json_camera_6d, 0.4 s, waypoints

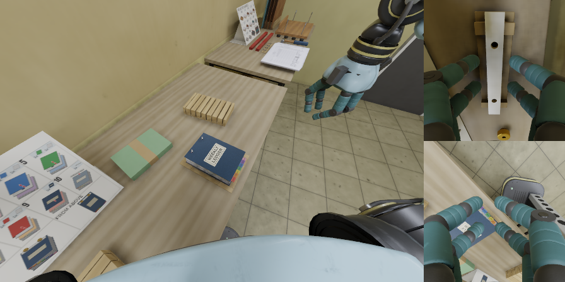R 290 -79 378, 0 60 80, 34 76 -56, 12, tips 18 -21 131, 19 8 131, -19 8 131, -19 -21 131. L -692 215 526, 0 59 80, -78 -50 37, 33, tips 18 25 131, 19 -25 131, -19 -25 132, -19 25 131. Base. Camera 572, 0 -59 -80
{"right": {"position": [0.290, -0.079, 0.378], "rotation": [0.941, -0.268, 0.204, 0.337, 0.756, -0.562], "gripper": 0.012, "thumb": [0.018, -0.021, 0.131], "index": [0.019, 0.008, 0.131], "middle": [-0.019, 0.008, 0.131], "ring": [-0.019, -0.021, 0.131]}, "left": {"position": [-0.692, 0.215, 0.526], "rotation": [-0.624, 0.628, -0.464, -0.781, -0.503, 0.370], "gripper": 0.033, "thumb": [0.018, 0.025, 0.131], "index": [0.019, -0.025, 0.131], "middle": [-0.019, -0.025, 0.132], "ring": [-0.019, 0.025, 0.131]}, "base": [0.000, 0.000, 0.000]}

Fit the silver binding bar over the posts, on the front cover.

{"right": {"position": [0.290, -0.079, 0.378], "rotation": [0.941, -0.268, 0.204, 0.337, 0.756, -0.562], "gripper": 0.013, "thumb": [0.018, -0.021, 0.131], "index": [0.019, 0.008, 0.131], "middle": [-0.019, 0.008, 0.131], "ring": [-0.019, -0.021, 0.131]}, "left": {"position": [-0.691, 0.215, 0.526], "rotation": [-0.624, 0.628, -0.464, -0.781, -0.502, 0.371], "gripper": 0.021, "thumb": [0.018, 0.017, 0.131], "index": [0.019, -0.020, 0.131], "middle": [-0.019, -0.018, 0.132], "ring": [-0.019, 0.020, 0.131]}, "base": [0.000, 0.000, 0.000]}
